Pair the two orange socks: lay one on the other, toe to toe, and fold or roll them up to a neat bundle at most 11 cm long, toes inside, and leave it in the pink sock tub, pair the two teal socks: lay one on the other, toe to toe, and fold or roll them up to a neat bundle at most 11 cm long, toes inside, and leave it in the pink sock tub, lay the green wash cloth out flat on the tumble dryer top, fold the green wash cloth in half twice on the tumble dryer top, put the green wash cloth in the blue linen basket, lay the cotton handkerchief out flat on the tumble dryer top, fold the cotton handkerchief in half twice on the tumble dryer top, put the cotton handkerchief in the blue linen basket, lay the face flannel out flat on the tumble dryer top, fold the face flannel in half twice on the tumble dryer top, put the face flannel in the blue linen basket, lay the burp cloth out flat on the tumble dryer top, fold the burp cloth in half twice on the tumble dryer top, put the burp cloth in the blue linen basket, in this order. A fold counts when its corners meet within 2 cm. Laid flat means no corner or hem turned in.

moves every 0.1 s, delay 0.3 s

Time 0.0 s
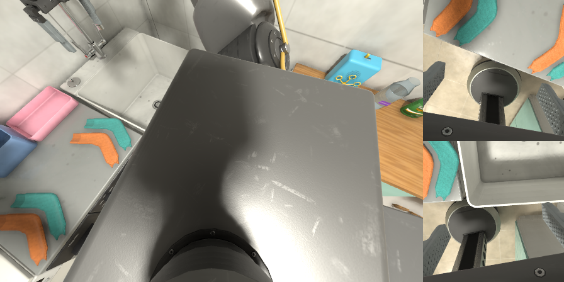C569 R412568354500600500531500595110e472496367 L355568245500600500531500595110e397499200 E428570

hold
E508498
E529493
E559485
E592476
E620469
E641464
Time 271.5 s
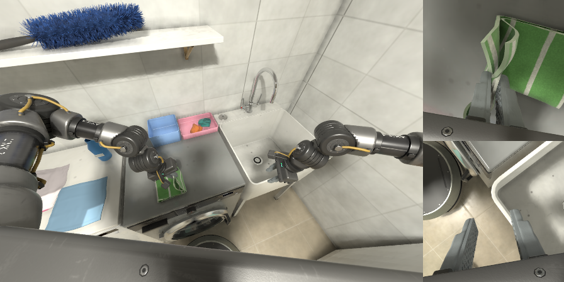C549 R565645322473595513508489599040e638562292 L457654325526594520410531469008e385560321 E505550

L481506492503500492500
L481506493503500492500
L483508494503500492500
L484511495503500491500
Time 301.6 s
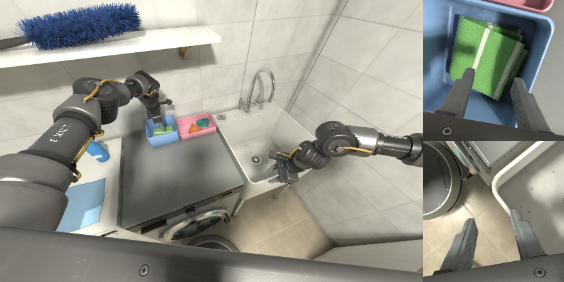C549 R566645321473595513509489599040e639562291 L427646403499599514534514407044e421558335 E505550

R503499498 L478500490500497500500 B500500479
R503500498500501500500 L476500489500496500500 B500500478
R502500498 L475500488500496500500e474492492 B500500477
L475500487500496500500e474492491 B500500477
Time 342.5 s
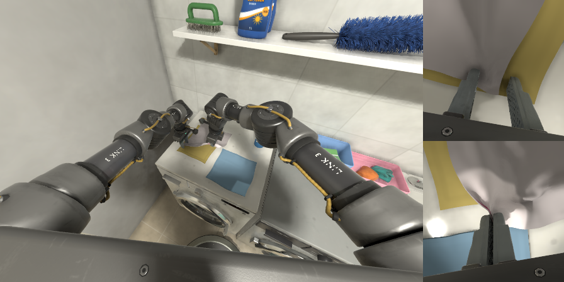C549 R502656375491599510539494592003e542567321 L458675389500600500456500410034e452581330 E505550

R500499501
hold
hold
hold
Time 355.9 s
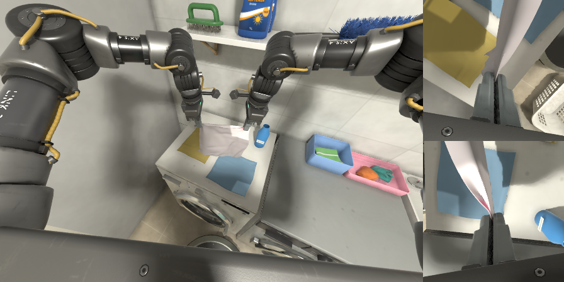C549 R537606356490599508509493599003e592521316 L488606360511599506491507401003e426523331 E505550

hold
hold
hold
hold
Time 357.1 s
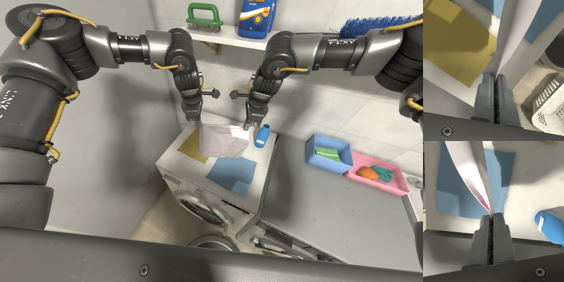C549 R537606356490599508509493599003e592521317 L488606360511599506491507401003e426523331 E505550

hold
hold
hold
hold
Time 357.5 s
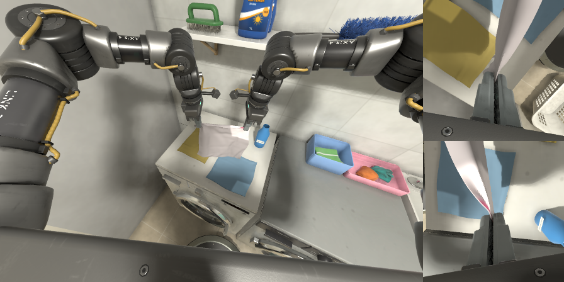C549 R537606356490599508509493599003e592521317 L488606360511599506491507401003e426523331 E505550

hold
hold
hold
hold
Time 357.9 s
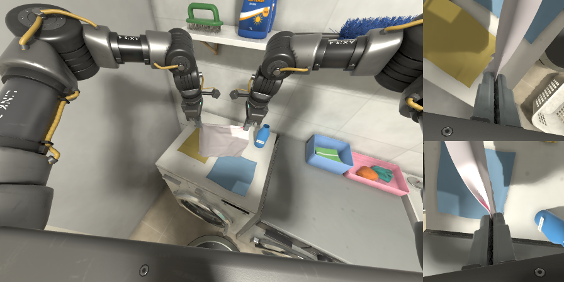C549 R537606356490599508509493599003e592521317 L488606360511599506491507401003e426523331 E505550

hold
hold
hold
hold
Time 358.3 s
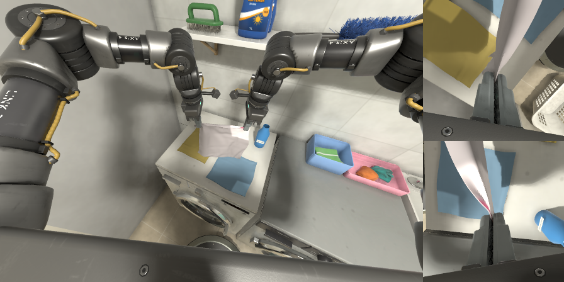C549 R537606356490599508509493599003e592521317 L488606360511599506491507401003e426523331 E505550

hold
hold
hold
hold
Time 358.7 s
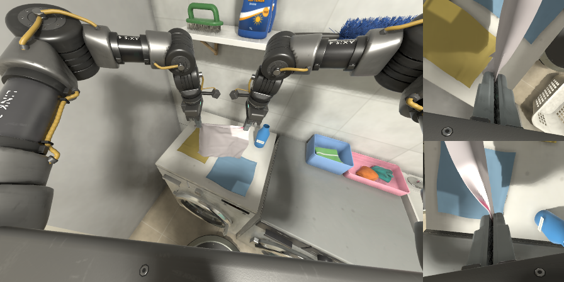C549 R537606356490599508509493599003e592521317 L488606360511599506491507401003e426523331 E505550

hold
B500500497
B500500488
B500500474
R503500499 L502499499 B500500460
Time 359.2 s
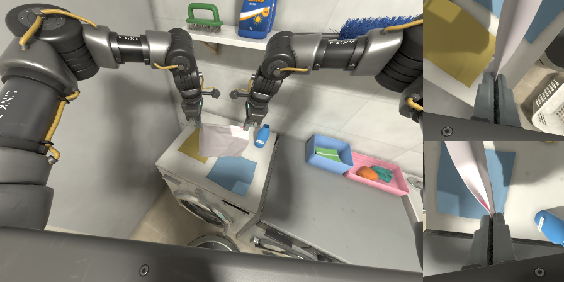C549 R537606356490599508509493599003e592521317 L488606360511599506491507401003e426523331 E505550

L504499499 B500500448
B500500438
B500500431
R501499499 L501500500 B500500428
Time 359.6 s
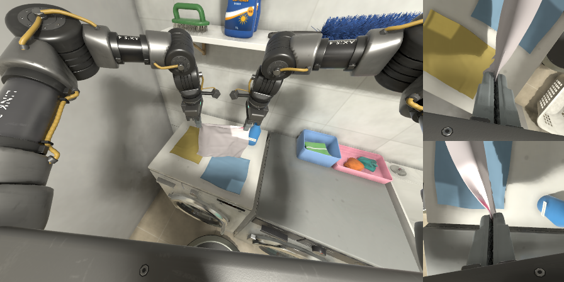C550 R537606356490599508509493599003e591521318 L488605360511599506491507401003e425523330 E505550

B500500426
B500500427
B500500432
B500500439
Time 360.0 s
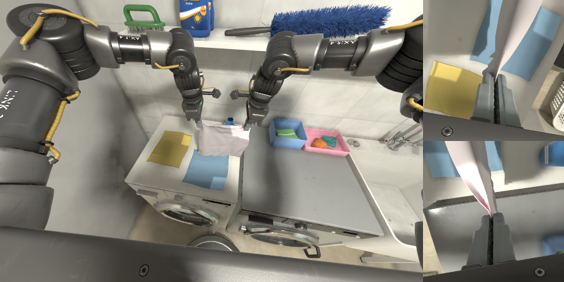C550 R537606356490599508509493599003e590521319 L488606361511599506491507401003e424523329 E505550

L499499499 B500500448
L498499499 B500500461
B500500475
R497500500 L497500500 B500500489
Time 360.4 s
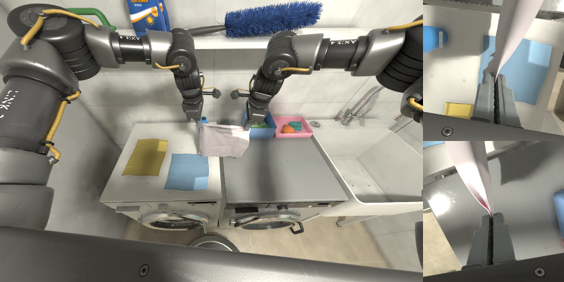C550 R537606356490599508509493599003e590521318 L488606361510599506491507401003e424523330 E505550

R496500501 L496500500
hold
R499500500
hold
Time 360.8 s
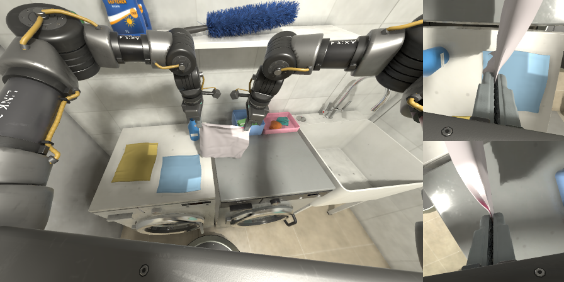C549 R537606356490599508508493599003e592521317 L488605360510599506491507401003e426523331 E505550

hold
hold
L500500500
hold
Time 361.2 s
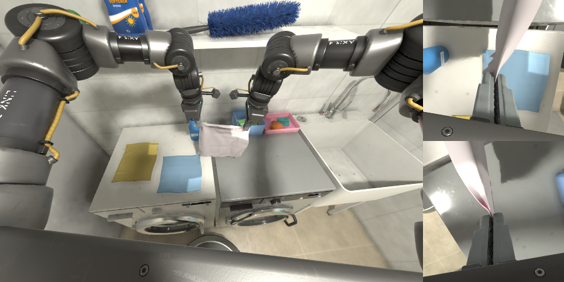C549 R537606356490599508508493599003e592521317 L488605360511599506491507401003e426523331 E505550

hold
hold
hold
hold
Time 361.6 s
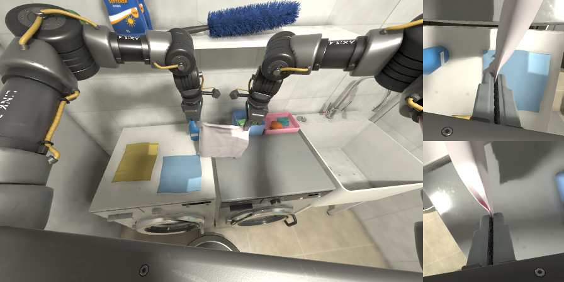C549 R537606356490599508508493599003e592521316 L488605360511599506491507401003e427523331 E505550

hold
hold
hold
hold
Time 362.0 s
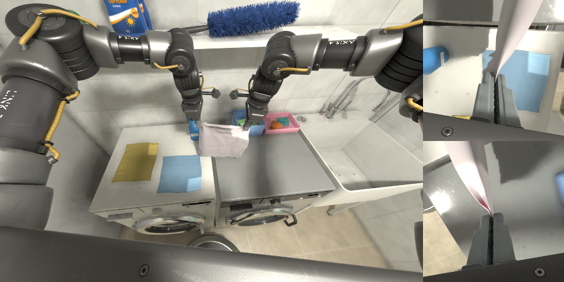C549 R537606356490599508508493599003e592521317 L488605360511599506491507401003e426523331 E505550

hold
hold
hold
hold
hold
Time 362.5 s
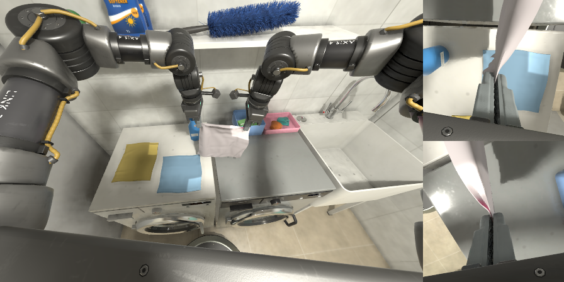C549 R537606356490599508508493599003e592521317 L488605360511599506491507401003e426523331 E505550

R503500502 L503500501
R506500504500499500500 L506500502500499500500
R512500508 L512500505
R518501513501498500500 L517500508501498500500
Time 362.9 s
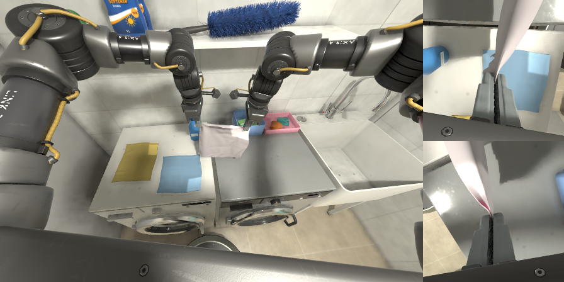C549 R537606356490599508508493599003e592521317 L488605360511599506491507401003e426523331 E505550

R523501516501497500500 L522501509501497500500
R525501518501497500500 L525502510501497500500
R526501519501497500500 L526502511501497500500
R525502519501497500500 L526501511501497500500
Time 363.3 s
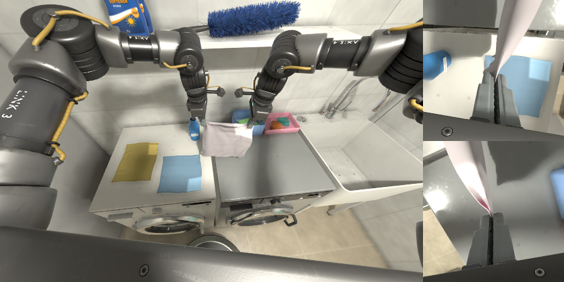C549 R542606360490599508506493600003e594522316 L494605363510599507494507400003e432524332 E505550

R525502519501497500500 L525501511501496500500
R525502519501497499500 L525501512501496500500
R525502520501496499500 L525502512501496499500
R524503520501495500500 L524503513502496499500
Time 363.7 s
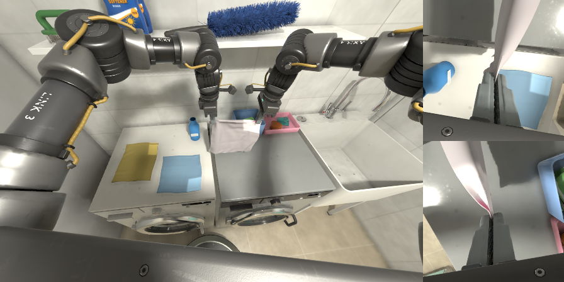C549 R553606368489599508501492600003e597523315 L504606368510599508498508400003e444525332 E505550

R521504522502494500500 L521506515502494500500
R517507523502494500500 L517508517502493500500
R509514523503496500500 L509514519503495500500
R501521520505498500500 L501520519505498500500
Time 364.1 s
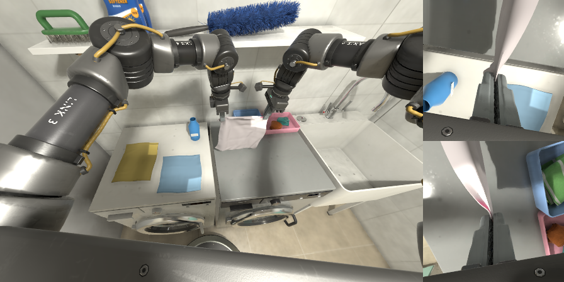C549 R563608377489599509495491599003e598525316 L514607373510599510505509401003e457528331 E505550

R499525510506499499500 L498525511507500501500
R499525498507500500500e519510496 L499526499507500501500
R501523487507501501500 L501524486507500500500
R503521479507500502500 L502521479506500500500e484505505
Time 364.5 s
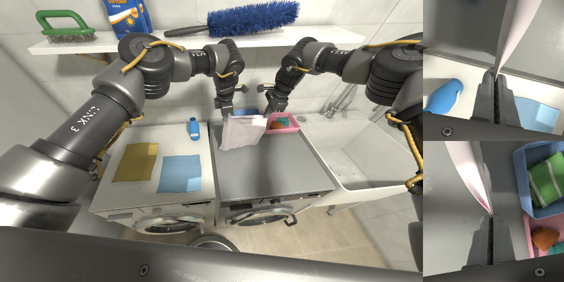C550 R566614386488598513489486598003e594530318 L518614381509598515511514402003e466534330 E505550

R503520477506500502500 L503520477505500500500
R502521477504500501500 L502520477505500500500
R502521478503500501500 L502521477504501500500
R501521477504499501500 L501522477503501500500
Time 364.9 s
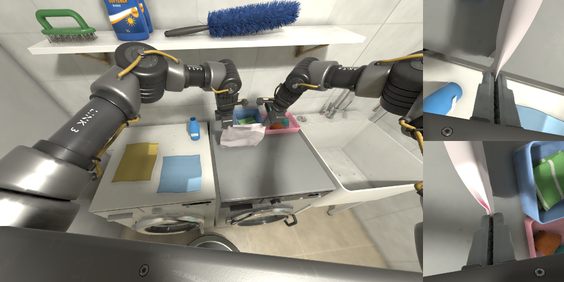C549 R567624380487597523490476597003e604534316 L518624375508597525510524403003e461538332 E505550

R502520476504500501500 L501521477503500500500
R503521476503500501500 L502520476504500500500
R503521476503500501500 L503520476503500500500
R502521476503499501500 L502520477503500499500
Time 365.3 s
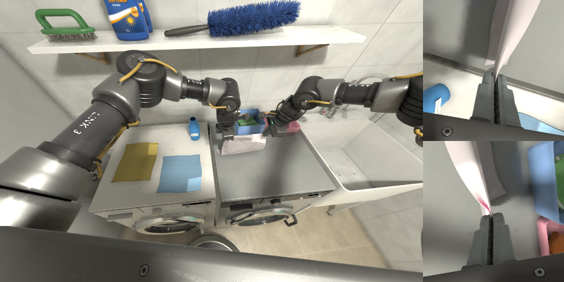C550 R568633371486595528490470595003e615539311 L519633365508595530510529405003e459542333 E505550

R502520477e513510491 L502521477503500499500
R502520477502500501500 L502521476e509512499
R502520477502500501500 L502520476502501500500
R503520476503500501500 L502519477503501500500
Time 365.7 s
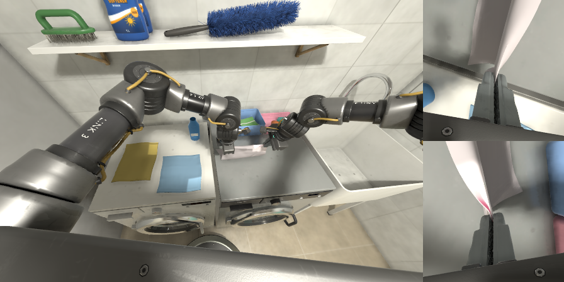C549 R569642361484593532490466594003e622545307 L520641356509593535510534406003e460548333 E505550

R503521475 L502521475
R503520475502500501500 L503519475502500500500
R502519475503499501500 L502519475503500500500
R503518475503499501500 L502518475503500500500
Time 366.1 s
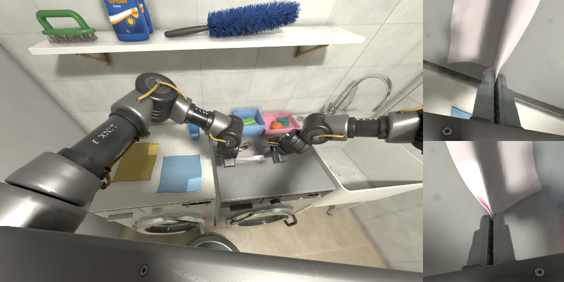C549 R570651351483592535491463592003e627551303 L521651346510592538509537408003e464554332 E505550

R503517474502500501500 L502517475503500500500
R502516474502500501500 L503516473502500499500
R502516473503500501500e516524478 L502516473503501499500e517515491
R502516474503499501500 L502516474503501499500e519514489
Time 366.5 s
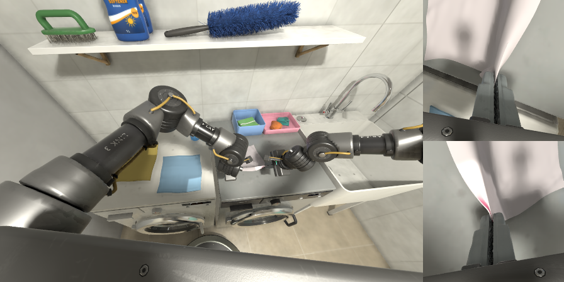C549 R571659340482591538490460591003e633558298 L522659335510591541510540409003e469561330 E505550

R503515476502499502500 L502515476
R503513480 L502513480
R502509486 L501510485500500499500
R500506491 L500506492
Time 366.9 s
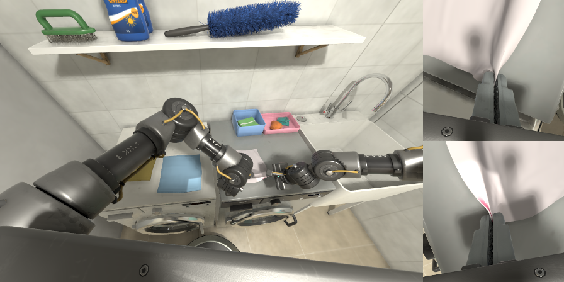C549 R572665329480589541490457590003e639567290 L524665324512589545509544411003e476568326 E505550

R499503496500500501500 L499503496
L499501499500501500500
hold
hold
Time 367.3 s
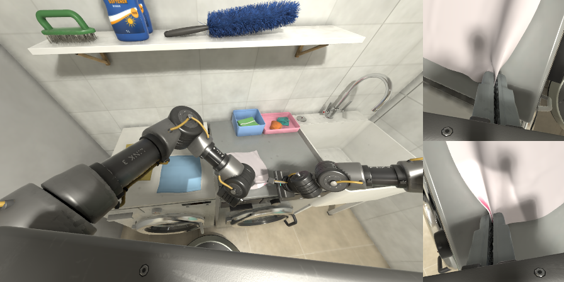C549 R573669324479589541491456589003e641571285 L524669319512589545510544411003e479573324 E505550

R501502500500500500490 L500502499500500500490
R500504499 L499504499
R500508498 L499508498
R501510497 L499510497e497514497
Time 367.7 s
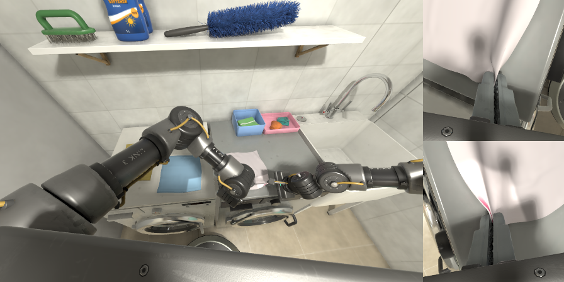C549 R573669324478588541491456589003e642572284 L524669319513589545509544411003e479573324 E505550

R501509497 L500509497e495515498
R501506498500500500515 L500506498500500500515e494513499
R501502498500500499505 L499502498500500500505
R500500498499500499514 L499500498499500500514
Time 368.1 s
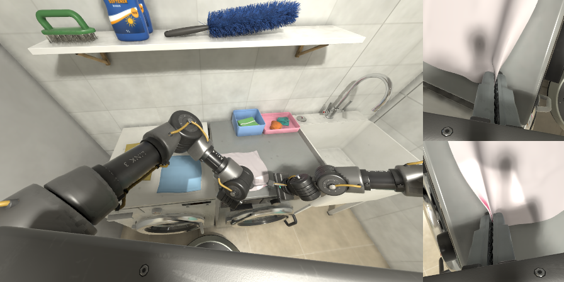C549 R573673323478589541491456589002e641574284 L524673318513589545509544410002e479576323 E505550

R500498496498500500500 L500498496
R500497494497500500516 L501497494497500499518
R500497492496500500500 L501497492495500499500
R500498491493500499509 L501498491493500499509
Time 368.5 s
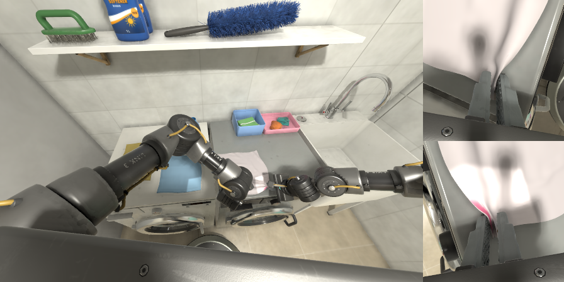C549 R573674322479589540490457590016e641575284 L524674317513589544509543410015e477580323 E505550

R500498491491500499500 L501498490491500499500
R501497492490500499500 L500497492490500499500
R502493494491500499500 L499493494491500499500
R502488497493500499500 L499488497493500500500
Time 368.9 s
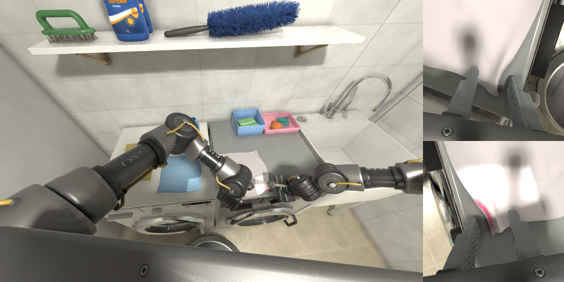C549 R573673319479592533490464593036e641573285 L524673314514592537510536407036e475579324 E505550

R501485499495500499500 L499485499495500500500
R501485500495500499500 L498485499496500500500
R501486501495500499500 L498486501496500499500
R500487503495500500500e494484509 L498487504495500499500
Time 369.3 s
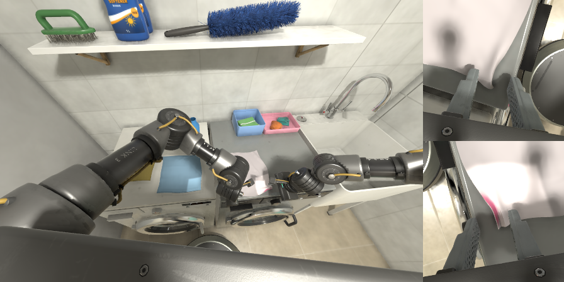C550 R574669317480595523490475596036e640568289 L524669311514596526510524404036e471577326 E505550

R500488506496500500500e493485509 L498488506495500499500
R500489509496500499500e493489509 L498489509496500500500
R500490510496500499500e494491508 L499491510497500500500
R499491511497500500503e493491508 L499492511497500500503
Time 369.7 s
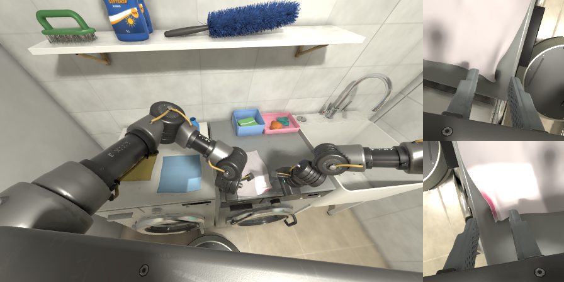C549 R574663318481597516490482598036e638562292 L523663312515597519510518402036e466573329 E505550

R499491512497500500500 L499491511497500499500
R499492511 L498492511497500500500
R499493510498500500496 L498493509498500500496
R499495507 L499495506
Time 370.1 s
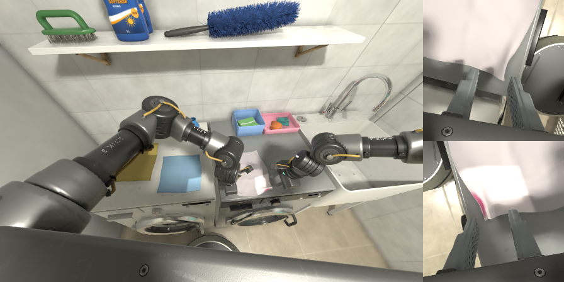C549 R574659322481598511490487599036e636557295 L523659317516598515510513401038e462569331 E505550

L500497503
hold
hold
hold
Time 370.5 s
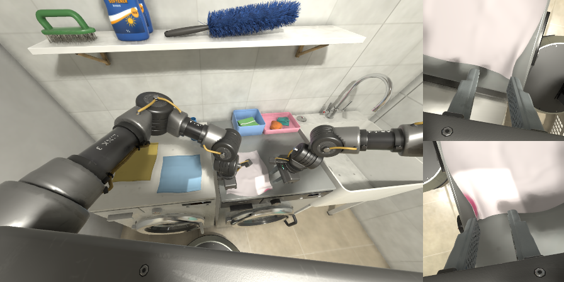C550 R574657325481598509490489599034e634555297 L523657320516598512510511401035e459567332 E505550

R500500500
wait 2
R500503501500500499500 L500503499
R500506502501500499500 L500506499501499501500
R499512504503500498500 L499512498502499502500
R499517506504500498500 L500516497503500503500
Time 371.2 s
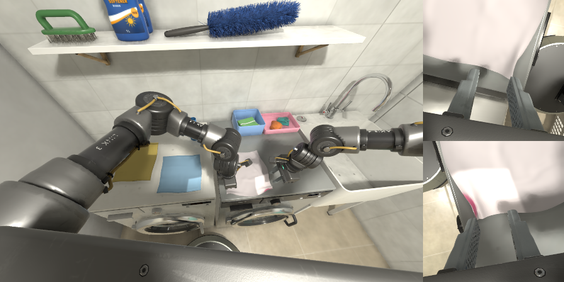C549 R574657326481598509490489599034e634555297 L523657320516598513510511401035e459567332 E505550

R499520506505500497500 L501519496505500504500e518509493
R499520506506501497500 L501520497506499504500e521510491
R499518503505501498500 L500521498505499503500e516511492
R499516501504500499500 L499519499503500502500e509514493
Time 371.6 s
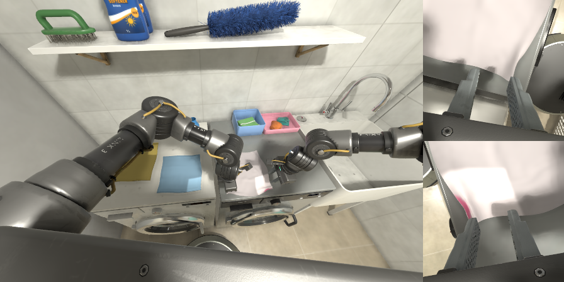C549 R574662328484598513490485598034e632558299 L523662319513598516510515402035e462570331 E505550

R499511500502500499500 L499514501501500501500e504509496
R499506499 L499509501e501506498
R500503499 L500504502
R500502499 L500502502
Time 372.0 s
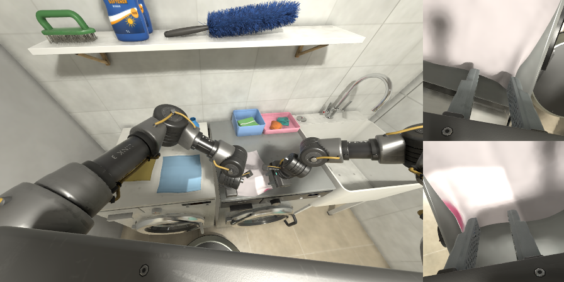C549 R573670329487597519490479597034e630564300 L522671319508597522510521403035e468574328 E505550

R500502499 L500501504
R500503499 L499501506
R500504499 L499502507
R500504499 L499503507
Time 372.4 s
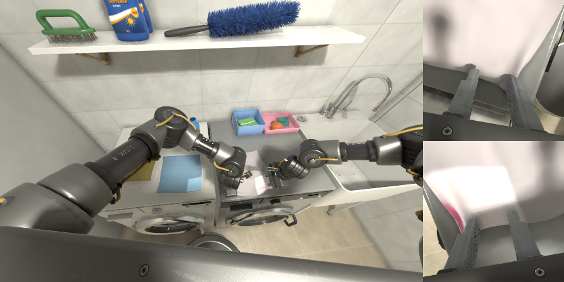C549 R574671329487597519490479597034e630566300 L522672319508597522510521403035e468576328 E505550

R500505499 L499504505
R500506498 L499504502
R500504497 L500503498
R500502497 L500502495
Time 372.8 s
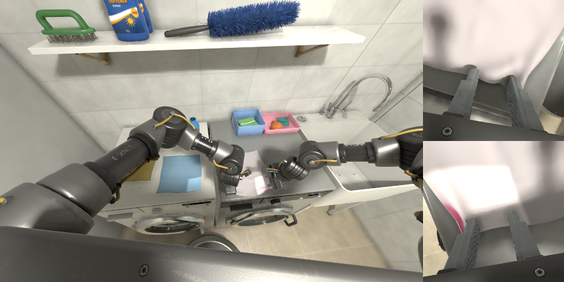C549 R574673328487597519490479597034e630567299 L522673322508597522510521403035e467576328 E505550

R500500497 L501501493
R500500497 L501500493
R501500497 L501500493
R501500497 L500500493
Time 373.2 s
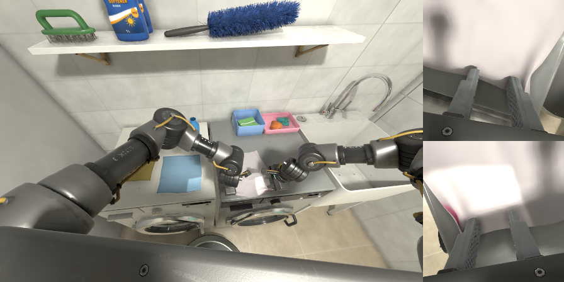C549 R574675327487597519490479597034e630568299 L522675321508597522510521403035e467577328 E505550

R500499498 L500499493
R499498498 L501498494
R500496499 L501496496
R500494499 L500494498
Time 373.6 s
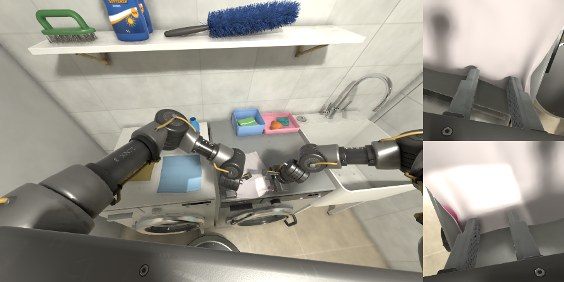C549 R574675326487597519490479597034e630568299 L522675318508597522510521403035e468578327 E505550

R500493499 L500493499
R500493500 L500493500
R500494500 L500494500
R500495500 L500496500
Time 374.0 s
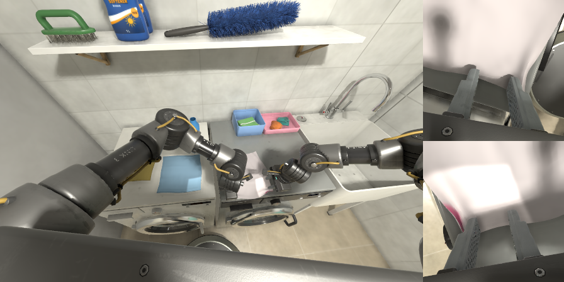C549 R574673325487597519490479597034e631567298 L523673317508597522510521403035e469577327 E505550

hold
L500499500
hold
hold
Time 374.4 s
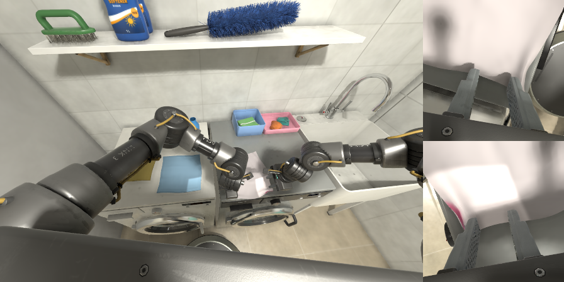C549 R574670325487597519490479597034e631566298 L523671317508597522510521403035e469576327 E505550

R500502499497500499500
R500504499494500497503
R500506499490500496500
R500508499487500495500e474496522
R500508499487500495495e475498520
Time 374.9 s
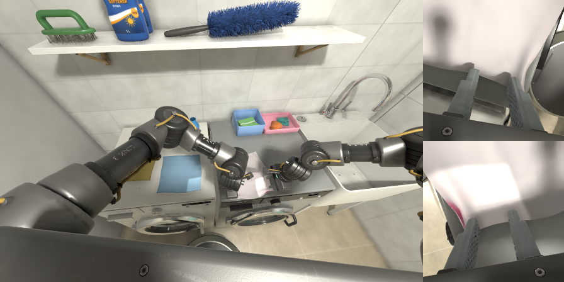C549 R574671325488598517490482598034e631566299 L523670317508597522510521403035e469576328 E505550

R500507500489500495500
R500506499494500497500
R500505499498500499505
R500504498
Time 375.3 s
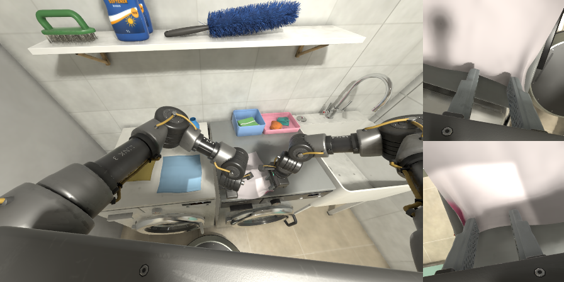C550 R574674325495600500489500599035e622565306 L523671317508597522510521403035e469576327 E505550

R500501498500500500510
R500500497
R500501497500500500505
R500501497
